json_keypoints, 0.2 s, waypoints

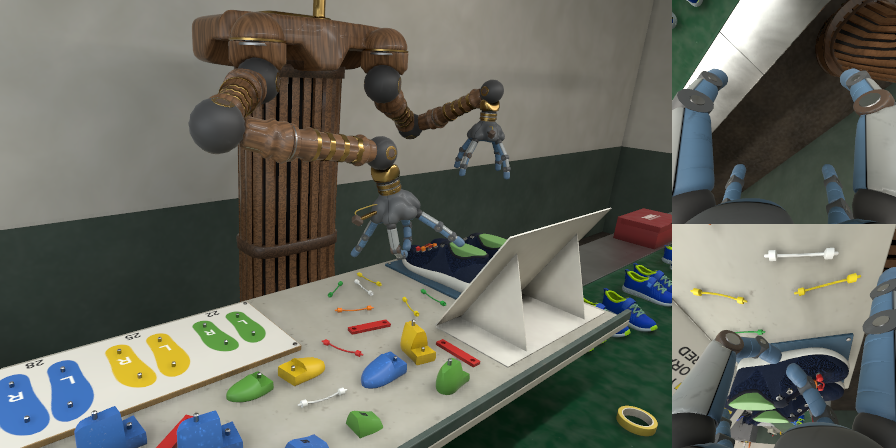R 513 -37 96, 14 29 -95, -53 83 17, 17, tips 0 -18 163, 144 0 160, 0 18 163, -145 0 158. L 267 605 220, 0 0 -100, 0 -100 0, 195, tips 0 110 179, 110 0 179, 0 -110 179, -110 0 179. Base. Camera 1336 -947 557, -74 60 -31, 62 79 4
{"right": {"points": [496.2, -71.8, 209.5, 523.1, -52.7, 92.6, 503.5, -22.1, 99.0], "thumb": [0.0, -18.2, 163.1], "index": [143.9, 0.1, 159.5], "middle": [0.3, 18.4, 163.0], "ring": [-145.3, -0.2, 157.8]}, "left": {"points": [267.0, 604.9, 339.8, 266.8, 497.0, 220.0, 266.8, 712.4, 219.6], "thumb": [0.0, 109.8, 178.8], "index": [109.8, 0.0, 178.8], "middle": [0.0, -109.8, 178.8], "ring": [-109.8, 0.0, 178.8]}, "base": [0.0, 0.0, 0.000]}

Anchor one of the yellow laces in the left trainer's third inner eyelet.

{"right": {"points": [516.5, -74.4, 202.2, 538.5, -68.6, 83.0, 528.3, -33.8, 88.5], "thumb": [0.0, -18.7, 163.0], "index": [147.5, 0.1, 155.9], "middle": [0.1, 19.0, 163.3], "ring": [-145.3, -0.2, 157.6]}, "left": {"points": [267.2, 605.2, 339.6, 266.9, 497.3, 219.8, 266.9, 712.7, 219.5]}, "base": [0.2, 0.1, 0.000]}
